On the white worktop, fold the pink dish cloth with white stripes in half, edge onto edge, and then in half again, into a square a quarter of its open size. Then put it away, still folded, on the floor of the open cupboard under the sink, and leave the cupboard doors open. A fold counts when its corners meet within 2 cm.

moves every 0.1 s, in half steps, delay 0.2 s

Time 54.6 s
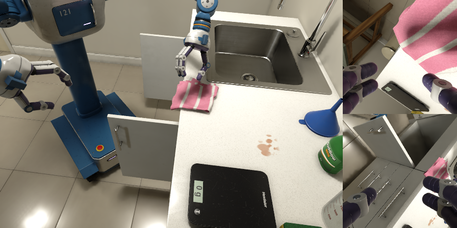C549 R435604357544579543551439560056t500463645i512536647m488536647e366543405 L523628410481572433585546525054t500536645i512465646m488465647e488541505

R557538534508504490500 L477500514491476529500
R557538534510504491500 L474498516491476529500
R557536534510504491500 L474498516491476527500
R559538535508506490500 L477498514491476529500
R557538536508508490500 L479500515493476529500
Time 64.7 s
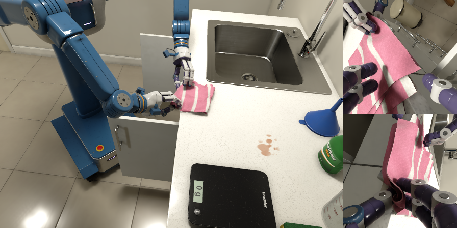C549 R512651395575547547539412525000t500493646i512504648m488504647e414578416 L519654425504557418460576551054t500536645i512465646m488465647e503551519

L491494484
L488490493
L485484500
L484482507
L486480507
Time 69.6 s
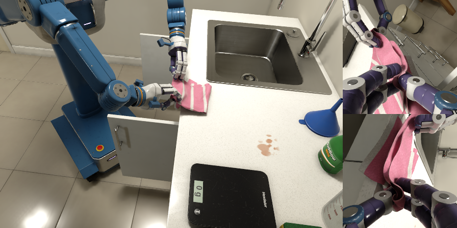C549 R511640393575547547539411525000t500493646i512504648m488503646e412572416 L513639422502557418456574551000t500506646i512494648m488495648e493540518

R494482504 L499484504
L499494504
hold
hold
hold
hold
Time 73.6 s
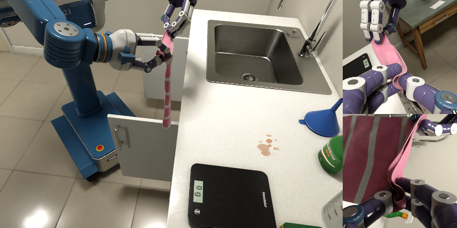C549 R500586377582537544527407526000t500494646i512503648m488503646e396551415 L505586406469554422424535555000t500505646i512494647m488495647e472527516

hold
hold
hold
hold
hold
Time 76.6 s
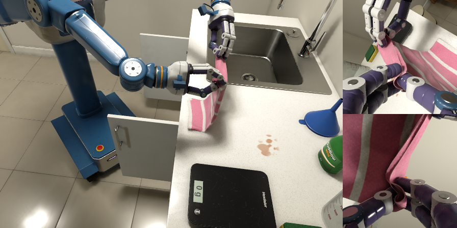C549 R539604373599511507509405528000t500494646i512504648m488503646e416574420 L543600401500558418455573551000t500505646i512495647m488495647e488539509

R486514514501500503500 L500516506499500497500
R488530514502500505500 L502534505500500496500
R488544513 L505550504499498493500
R487550512503498503500 L505554504499498493500
R484550513 L504558506499500493500
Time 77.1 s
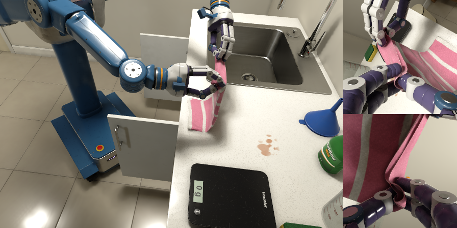C549 R539607373599513506511405528000t500494646i512504648m488503646e416576420 L544604401501558418456574551000t500505646i512495647m488495647e489540509

R484548513 L500556506500500494500
R483548515501502503500 L497556507
R481548514503504508500 L495556507
R479548515508506512500 L491556507
R474546516509504515500 L484556509
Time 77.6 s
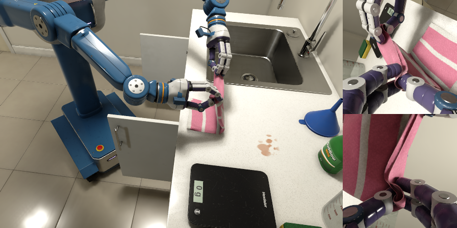C549 R539621373599515507513404526000t500494646i512504648m488503646e417584417 L545619401504557418460576551000t500505646i512495647m488495647e492544506

R470544516510500517500 L473554508
R466538514509496516500 L466548510
R464528514508496512500 L466536510
R466520514507496509500 L468528509
R472508515504498506500 L477516508
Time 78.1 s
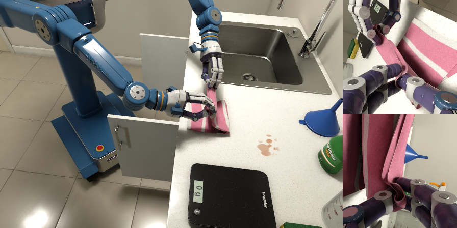C549 R537634373596527507525405519000t500494646i512504648m488503646e417587417 L541633402504557418460576551000t500505646i512495647m488495647e494548502

hold
hold
hold
R478500513501498503500 L488508508
R473508513 L479520509
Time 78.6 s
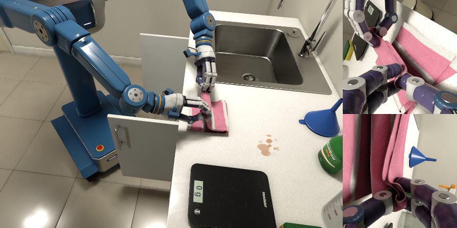C549 R535637373595531509529406517000t500494646i512504648m488503646e417587416 L537637402504557418460576551000t500505646i512495647m488495647e494548501

R469514513503496503500 L472528510
R468516515503494503500 L470530511
R468518515500492500500 L467530513
R468518515499490497500 L467528513
R469514513498488495500 L470526511
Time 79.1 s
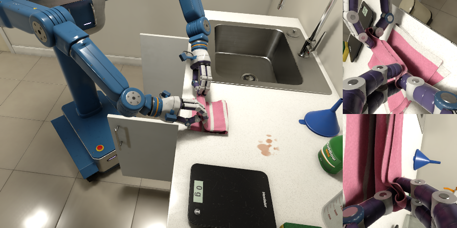C549 R532641373593534512531406516000t500494646i512504648m488503646e416587415 L533642403504557418460576551000t500505646i512495647m488495647e493549499

R471508512498490495500 L475520509
R476504512 L483512510
hold
hold
L494500509
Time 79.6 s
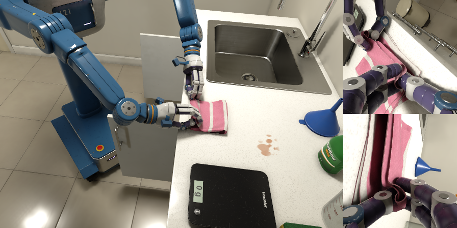C549 R528645374593531519527406520000t500494646i512504648m488503646e415591412 L528648404505557418460576551000t500505646i512494647m488495647e493550496

R485494511t500532478i500472483m500476485 Lt500468478i500527484m500527484
R487492512t500522486i500482489m500485491 L493498506t500479485i500517489m500517489
Rt500501495i500502496m500503497 L495496507t500501496i500498497m500497497
R488488514t500486500i500516499m500516500 L495494507t500517500i500484499m500484499
Rt500483500i500518499m500518500 L496492505t500520501i500482500m500482500
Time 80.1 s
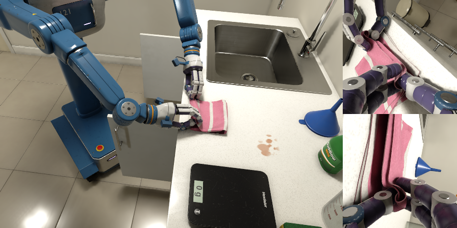C549 R529645374593531519527406520000t500494646i512504648m488503647e415591412 L528648404504557418460576551000t500505646i512494647m488495647e493550496

R487488516t500483502i500518501m500518501 L497492503t500520502i500482501m500482501
R487490516t500491501i500508501m500508501 L497494501t500508500i500492500m500492500
R489494517t500495501i500502501 L497494501i500498500m500498500
R489494517i500499500m500499500 L497494501i500501500
R488492519 L499494502t500499500
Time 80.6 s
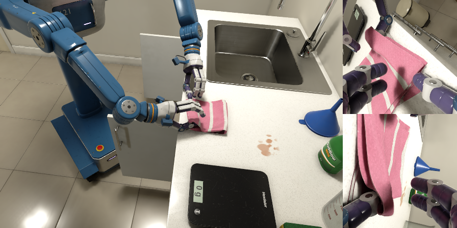C549 R529644374593531519528406520028t500477645i512522646m488522646e415590412 L528646404504557418460576551032t500526646i512476646m488476647e492549497

Rm500499500 L499494504
R483492515t500502500 L494494509
R476492512 L491494516
R467488508 L488490523
R462488508 L486488529
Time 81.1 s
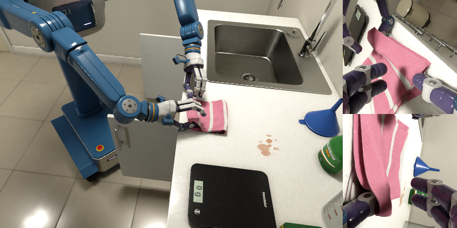C549 R529643374593531519528406520029t500476646i512521646m488521646e415590413 L528645404504557418460576551030t500524645i512477646m488477647e492548497

R461488506 L485488533
R462492504 L485488531
R468494504 L488490525
R475494507 L490492520
hold
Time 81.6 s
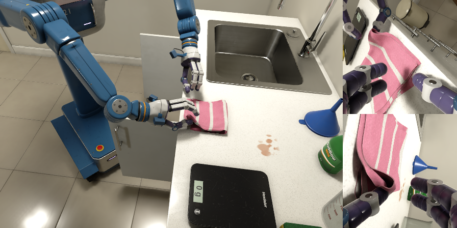C549 R522641372593531518527406520027t500477646i512521646m488521647e412582412 L525643410504557418460576551030t500524645i512477646m488477647e492545504

hold
hold
hold
R487496506
R480496501 L498498506
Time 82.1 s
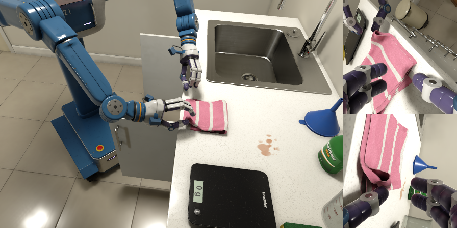C549 R520641372593531519528406520027t500477646i512521646m488521647e412580412 L524642412504557418460576551030t500524645i512477646m488477647e493544507

R471494493
R464494488
R463496485
R464496483
R470494490
